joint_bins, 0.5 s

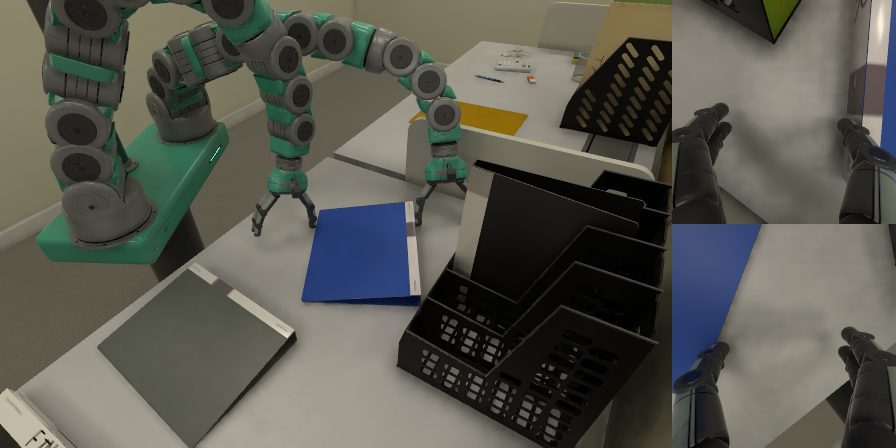R joints -25 9 10 32 -42 15 -156, 411 -130 34, -14 -25 -96, -85 -47 25, 124, tips 0 -71 146, 12 70 147, -12 70 147. L joints -34 23 14 8 14 22 1, 798 -93 35, 11 -39 -91, -99 -2 -11, 120, tips 0 69 146, 12 -68 147, -12 -68 147. Camera 644 -844 645, -12 76 -64, 99 10 -6

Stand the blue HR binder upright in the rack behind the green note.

128 128 128 127 128 128 127 255 128 127 128 128 128 128 128 128 128 131 121 126 133 118 127 135 247 128 130 127 128 128 128 128 128 128
